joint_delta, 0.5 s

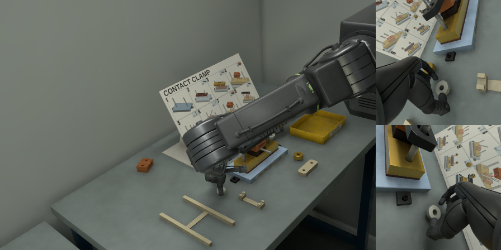R joints 52 45 -89 85 59 -25 6, 511 -164 20, 0 0 -100, 72 70 0, 19, tips 14 17 91, 14 60 92, 5 38 53, -9 36 47, -18 35 43. L joints 60 54 -107 96 45 -17 25, 457 198 19, 0 0 -100, -70 71 0, 19, tips 13 -17 91, 14 -60 92, 5 -38 52, -8 -36 47, -18 -35 43. Torso joints 872. Base. Camera -259 972 832, 64 -60 -48, -72 -68 -11

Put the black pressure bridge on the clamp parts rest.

R474637597779318337767519t498489503i498514504m500499509r500498506l500499505 L532525495546522474492509t500506500i499493499m500501509r500502505l500502505 B500500500
